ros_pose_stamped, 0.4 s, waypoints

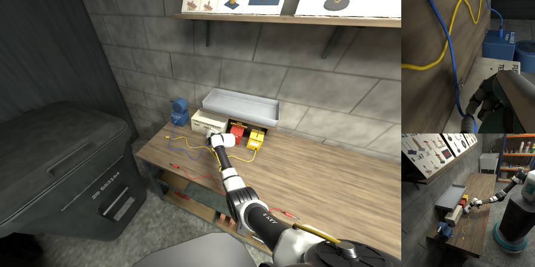R 697 -297 40, 59 -48 -65, 63 78 -1, 0, tips 18 39 107, 18 58 109, 7 44 74, -10 40 66, -22 39 60. Base. Camera 97 -26 676, 70 -20 -68, -27 -96 1
pose: {position: {x: 0.6967, y: -0.2967, z: 0.0403}, orientation: {x: 0.302, y: 0.857, z: -0.143, w: 0.393}}
gripper: {position: 0.0000}
thumb: {thumb_x: 0.0177, thumb_y: 0.0388, thumb_z: 0.1069}
index: {index_x: 0.0183, index_y: 0.0576, index_z: 0.1087}
middle: {middle_x: 0.0065, middle_y: 0.0438, middle_z: 0.0743}
ring: {ring_x: -0.0099, ring_y: 0.0402, ring_z: 0.0662}
little: {little_x: -0.0216, little_y: 0.0388, little_z: 0.0597}
base: {forward: 0.0000, left: 0.0000, turn_left: 0.000}

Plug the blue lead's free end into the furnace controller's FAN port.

pose: {position: {x: 0.6990, y: -0.2980, z: 0.0434}, orientation: {x: 0.302, y: 0.857, z: -0.143, w: 0.393}}
thumb: {thumb_x: 0.0196, thumb_y: 0.0504, thumb_z: 0.0991}
index: {index_x: 0.0215, index_y: 0.0441, index_z: 0.1011}
middle: {middle_x: 0.0065, middle_y: 0.0438, middle_z: 0.0713}
ring: {ring_x: -0.0099, ring_y: 0.0402, ring_z: 0.0632}
little: {little_x: -0.0204, little_y: 0.0390, little_z: 0.0562}
base: {forward: -0.0001, left: 0.0000, turn_left: 0.000}
